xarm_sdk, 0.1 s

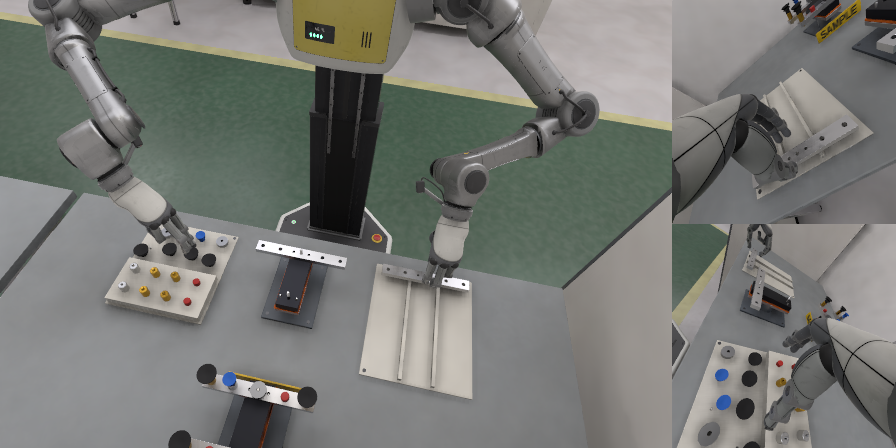R 540 -288 133, 0 0 -100, 37 93 0, 104, tips 9 -10 133, 26 112 135, 6 113 135, -11 43 72. L 455 305 64, 0 0 -100, -100 0 0, 40, tips 14 -23 134, 26 -79 135, 7 -78 135, -11 -44 71. Base. Camera 968 138 860, -59 -8 -80, -20 98 5
right.set_servo_cartesian([540.0, -287.9, 132.8, 180.0, -0.3, 158.0])
right.set_gripper_position(850)
right.move_thumb(8.7, -10.1, 133.0)
right.move_index(25.9, 112.2, 134.9)
right.move_middle(6.5, 112.8, 135.3)
right.move_ring(-11.1, 43.3, 71.9)
left.set_servo_cartesian([454.9, 305.1, 64.4, 179.7, 0.0, -90.0])
left.set_gripper_position(325)
left.move_thumb(14.0, -22.8, 133.8)
left.move_index(25.5, -78.9, 135.4)
left.move_middle(6.8, -78.2, 135.4)
left.move_ring(-11.0, -43.6, 71.1)
base.move(0.0, 0.0, 0.0)

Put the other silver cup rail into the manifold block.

right.set_servo_cartesian([540.1, -288.0, 132.7, 179.9, -0.3, 158.0])
right.move_thumb(8.8, -9.9, 133.1)
right.move_middle(6.5, 112.7, 135.4)
right.move_ring(-11.2, 43.3, 71.8)
left.set_servo_cartesian([455.4, 303.8, 59.4, 179.9, 0.1, -89.9])
left.move_thumb(13.9, -22.8, 133.8)
left.move_middle(6.8, -78.3, 135.4)
left.move_ring(-11.0, -43.6, 71.2)
base.move(0.0, 0.1, 0.0)
